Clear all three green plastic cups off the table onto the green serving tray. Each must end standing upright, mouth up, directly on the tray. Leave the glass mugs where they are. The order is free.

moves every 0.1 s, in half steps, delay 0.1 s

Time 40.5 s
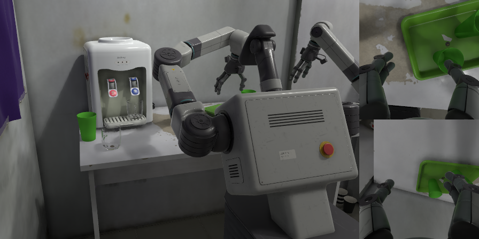C520 R642583628476594522433500426105t500438646i512561647m488561647e699593557 L552594604490595529593499536105t500562645i512439647m488440647e480554531

L392500450503494503500
L386496450503494503500e408508441
L387496453502494501500e416510438
L391494454502494501500
L389498454501494503500
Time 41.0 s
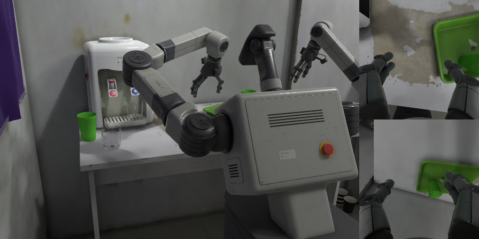C520 R643583627475594522433500426105t500438646i512561647m488561647e699593557 L523594592487594532591499541105t500562645i512439647m488440647e456556515

L393494455503494503500
L392494452503494503500
L392494452503494503500e441524421
L392494450503494503500e448526420
L392494450504494501500e453530417
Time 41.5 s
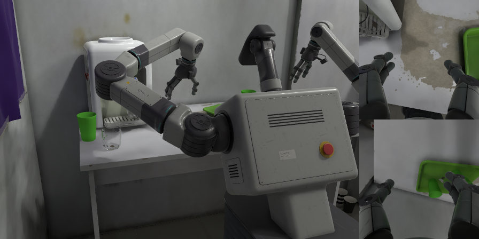C520 R643583628475594522433500426105t500438646i512561647m488561647e699592556 L496593581483592534589499545105t500562645i512439647m488440647e439562494

L391500450502494501500e458538417
L392498450501494503500
L395498449503494503500
L397496450503494503500
L392498450503494503500
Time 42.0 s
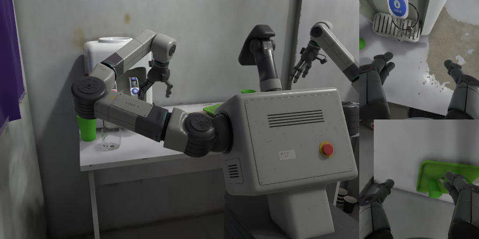C520 R642583628476594522433500426105t500438646i512561647m488561647e699593557 L468593568480591536587499550105t500562645i512439647m488440647e430573471

L393500455503494503500
L391500454
L394496453502494501500
L392496450503494503500
L395498449503496503500
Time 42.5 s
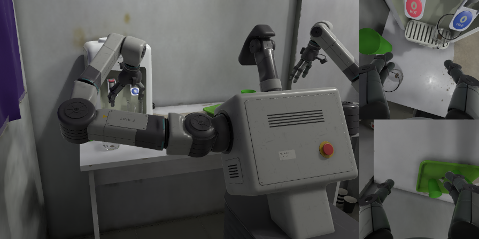C520 R642583628476594522433500426105t500438646i512561647m488561647e699593557 L437593556477590538584499554105t500562645i512439647m488440647e428583453

L398504452501496503500
L400510458501496503500
L415516465
L434522472502498501500
L460518481502498501500
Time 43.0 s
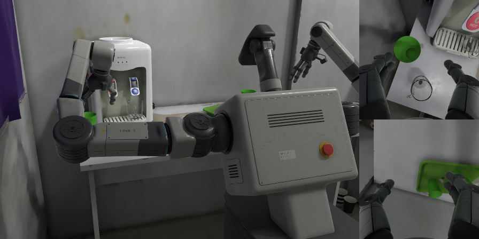C520 R642583627476594522433500426105t500438646i512561647m488561647e699593557 L414597546475589538583499556105t500562645i512439647m488440647e430590441

L484508490
hold
hold
hold
hold
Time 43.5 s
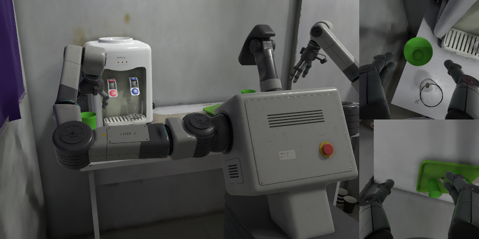C520 R642583627476594522433500426105t500438646i512561647m488561647e699593557 L411598545474589538583499556105t500562645i512439647m488440647e430591439

hold
hold
L503496499
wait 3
L495514502
L489534507
L485550512
L484550515
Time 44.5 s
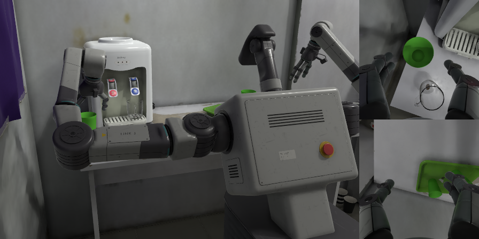C520 R642583627476594522433500426105t500438646i512561647m488561647e699593557 L410603546474589538583500556105t500562645i512439647m488440647e430592438

L486544516
L488534515
L495518509
hold
hold
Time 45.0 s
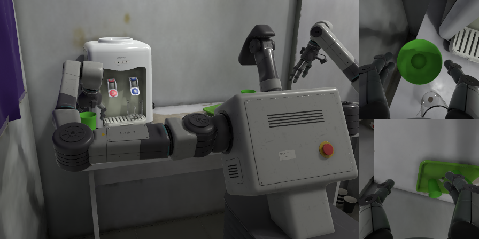C520 R642583628476594522433500426105t500438646i512561647m488561647e699593557 L407613550474589538583500556105t500562645i512439647m488440647e430592438

hold
L501496498t500497500i500502500m500502500
Lt500491500i500508500m500508500
Lt500488500i500511500m500511500
Li500511500m500511500
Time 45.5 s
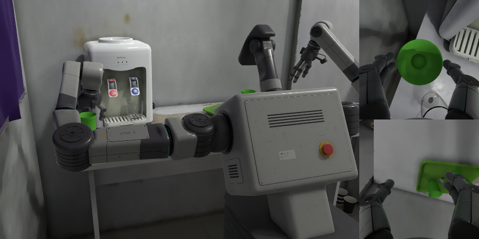C520 R642583627476594522433500426105t500438646i512561647m488561647e699593557 L407613550474589538583499556087t500552645i512448647m488448647e430592438

Lt500494500i500511500m500511500
Lt500496500i500511500m500511500
Lt500495500i500511500m500512500
Lt500493500i500512500m500511500
Lt500492500i500505500m500505500
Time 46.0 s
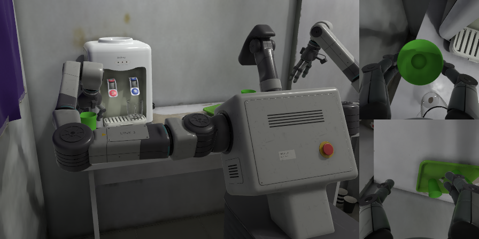C520 R642583627476594522433500426105t500438646i512561647m488561647e699593557 L407613550474589538583499556065t500546646i512463647m488464647e430592438

Lt500503500i500500499m500501500
Lt500497500i500504499m500504499
Lt500490499i500509498m500509498
L501492498t500484499i500511499m500511498
L503474499
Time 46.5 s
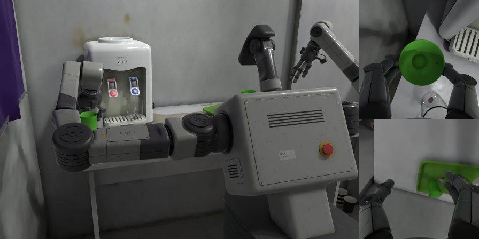C520 R642583627476594522433500426105t500438646i512561647m488561647e699593557 L407612550474589538583499556063t500544645i512464646m488465646e430592438

L503452499t500483498i500513498m500514498
L507436498i500514498
L509434499m500514498
L507454498
L503478499
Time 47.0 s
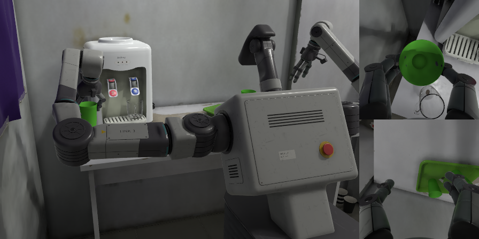C520 R642583628476594522433500426105t500438646i512561647m488561647e699593557 L408599550474589539583499556061t500543645i512465646m488466646e429589443

hold
hold
L521476507
L544458518
L571448526
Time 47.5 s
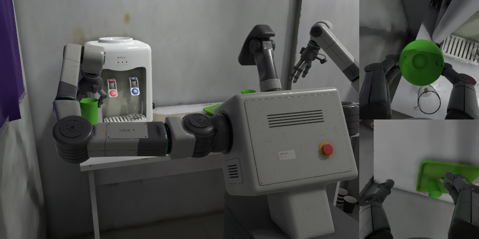C520 R642583627476594522432500426105t500438646i512561647m488561647e699593557 L414594552474589539583499556061t500543645i512465646m488466646e429588446

L590454528e495468549
Re494504506 L599466525e496468545
L606478519e498470542
L605494515
L605500517
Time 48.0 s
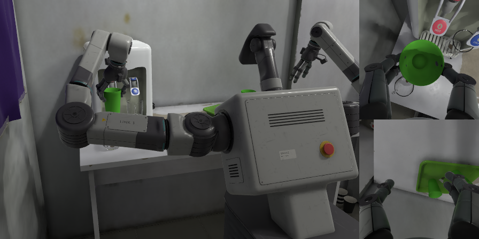C520 R642583628476594522432500426105t500438646i512561647m488561647e699593557 L437589558474588539582500557061t500543645i512465646m488466646e428581455

L607502515
L607502515e506470555
L606502517e508466560
L601502520e510466565
L603502527e515464576
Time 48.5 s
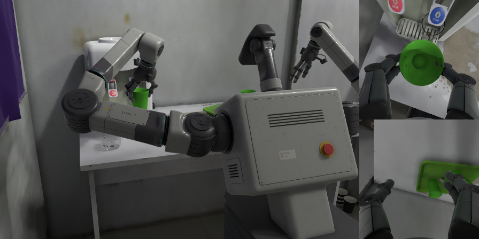C520 R642583628476595522432500426105t500438646i512561647m488561647e698593557 L464590562474589538582500557061t500543645i512465646m488466646e429574469

L604500529
L602506535
L600506541
L598506546e543466594
Re495502507 L593502549e548466590
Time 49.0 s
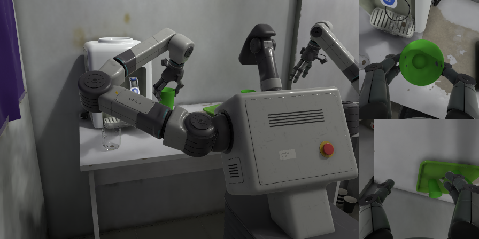C520 R643583628476594522432500426105t500438646i512561647m488561647e698593557 L490592572474589538582500557060t500543645i512465646m488466646e437564491

L589504554e555472590
L586502557
L585506560
L584506569
L579506569
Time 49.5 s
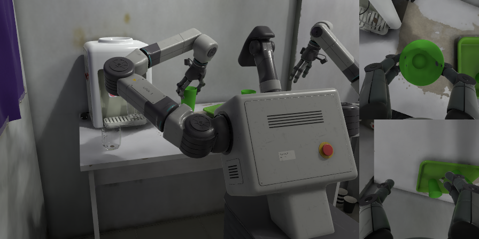C520 R643583628476594522432500426105t500438646i512561647m488561647e699593557 L513594588474589538582500557060t500543645i512465646m488466646e453558513

L579506571
L577506570
L575506570e584496562
L574506571
L574506571
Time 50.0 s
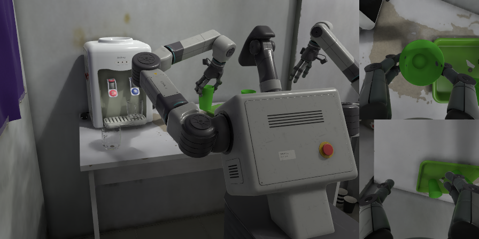C520 R643583628476594522433500426105t500438646i512561647m488561647e699592557 L533596607474589538582500557060t500543645i512465646m488466646e474556529

L576512572
L572512571
L566526564
L555542554
L533552533
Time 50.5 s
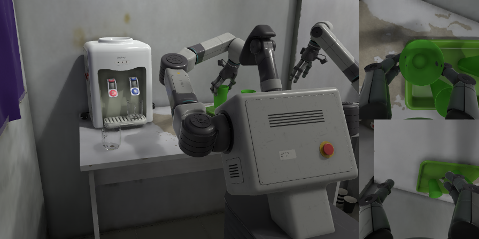C520 R643583628476594522432500426105t500438646i512561647m488561647e699593557 L552603625474589538582500557060t500543645i512465646m488466646e497561540

L512550513
L499538502
L499526497
L499512497
hold
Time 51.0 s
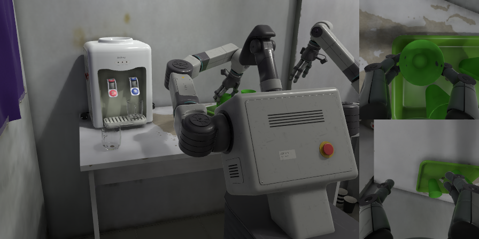C520 R643583628476594522433500426105t500438646i512561647m488561647e699593557 L553612627474589538582500557060t500543645i512465646m488466646e498565542

hold
Lt500488499i500510499m500510499
Lt500496500i500503500m500503500
Lt500501500i500499500m500499500
Lt500501500i500499500m500499500
Lt500502500i500498500m500498500
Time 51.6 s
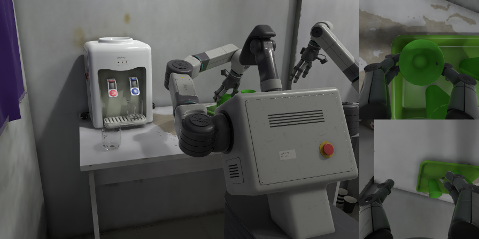C520 R643583628476594522432500426105t500438646i512561647m488561647e699593557 L553613627474589538583500556064t500545645i512463647m488464647e498565542

Lt500502500i500498500m500498500
Lt500506500i500493500m500493500
Lt500510500i500487500m500486500
Lt500514500i500483500m500482500
Lt500513500i500483500m500482500
hold
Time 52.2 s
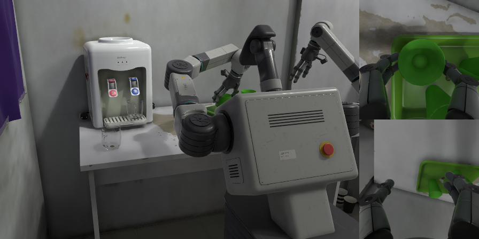C520 R643583628476594522433500426105t500438646i512561647m488561647e699593557 L553613627474589538583500556093t500558646i512448647m488448647e498565542

Lt500503500
Lt500499500
Lt500499500
L499492497
L499466497
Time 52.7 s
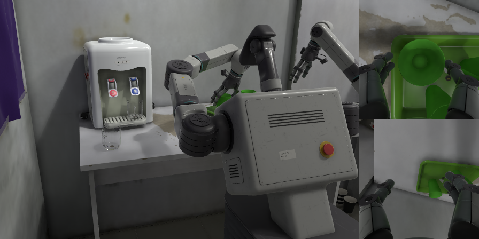C520 R643583628476594522433500426105t500438646i512561647m488561647e699593557 L553612627474589538583500556105t500562646i512440647m488440647e498565542

L501434496
L500404489
L497392480
L490398462
L484414450
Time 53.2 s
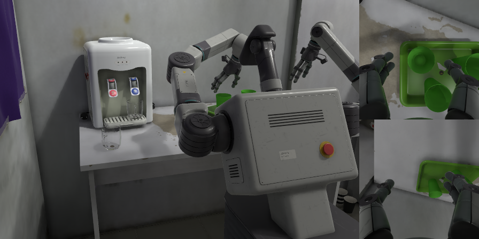C520 R643583628475594522433500426105t500438646i512561647m488561647e699593557 L553588622474589539583499556105t500562646i512440647m488440647e499556538

L482434444
L484454451
L492474469
hold
hold
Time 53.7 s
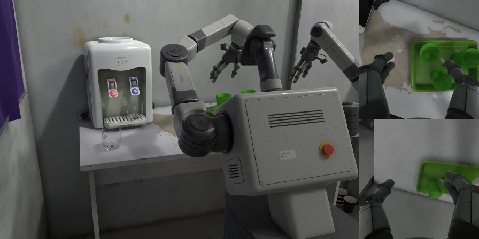C520 R643583628476594522433500426105t500438646i512561647m488561647e699593557 L550580614474589539583499556105t500562646i512440647m488440647e494550534

hold
hold
hold
L495496496
hold
L495498496
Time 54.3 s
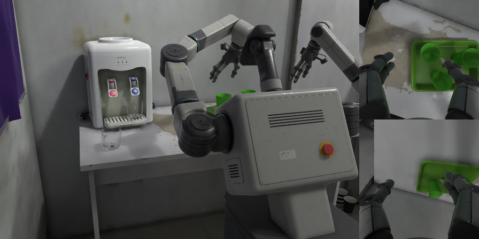C520 R643583628476594522433500426105t500438646i512561647m488561647e699593557 L550580614474589538583500556105t500562646i512440647m488440647e494550534

hold
hold
hold
hold
hold
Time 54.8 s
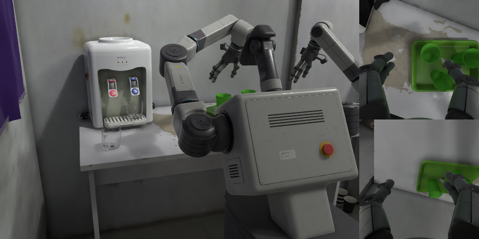C520 R643583628476594522433500426105t500438646i512561647m488561647e699593557 L549581614474589538583500556105t500562646i512440647m488440647e493551534

hold
hold
hold
hold
hold
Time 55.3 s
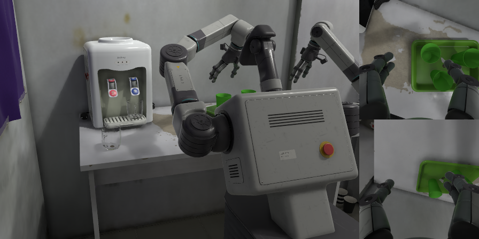C520 R643583628476594522433500426105t500438646i512561647m488561647e699593557 L550581614474589538583500556105t500562646i512440647m488440647e493551534

done
